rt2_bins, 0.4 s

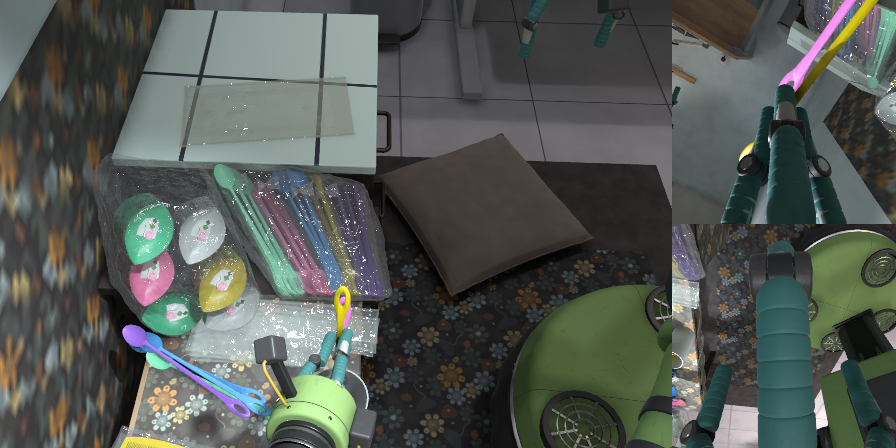R 409 59 396, 0 0 -100, 0 -100 0, 102. L 340 485 214, 51 -79 -34, 25 51 -82, 11. Camera 85 719 888, 46 -41 -79, -67 -74 0

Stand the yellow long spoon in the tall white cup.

0 128 128 128 128 128 128 0 126 132 105 125 126 128 255
